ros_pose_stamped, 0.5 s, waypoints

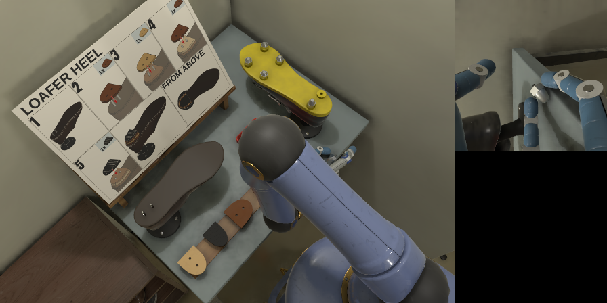R 320 -215 21, 2 -91 -41, 43 38 -82, 51, tips 0 -54 147, 19 11 147, -21 13 147. Base. Camera 206 227 1008, 30 -26 -92, -74 -68 -5
pose: {position: {x: 0.3201, y: -0.2154, z: 0.0207}, orientation: {x: 0.181, y: 0.821, z: -0.525, w: 0.131}}
gripper: {position: 0.0514}
thumb: {thumb_x: 0.0000, thumb_y: -0.0539, thumb_z: 0.1469}
index: {index_x: 0.0195, index_y: 0.0111, index_z: 0.1469}
middle: {middle_x: -0.0214, middle_y: 0.0125, middle_z: 0.1469}
base: {forward: 0.0000, left: 0.0000, turn_left: 0.000}

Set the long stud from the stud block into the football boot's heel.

pose: {position: {x: 0.3202, y: -0.2156, z: 0.0205}, orientation: {x: 0.185, y: 0.821, z: -0.525, w: 0.128}}
gripper: {position: 0.0454}
thumb: {thumb_x: 0.0000, thumb_y: -0.0538, thumb_z: 0.1469}
index: {index_x: 0.0148, index_y: 0.0081, index_z: 0.1470}
middle: {middle_x: -0.0177, middle_y: 0.0095, middle_z: 0.1479}
base: {forward: -0.0001, left: 0.0000, turn_left: 0.000}
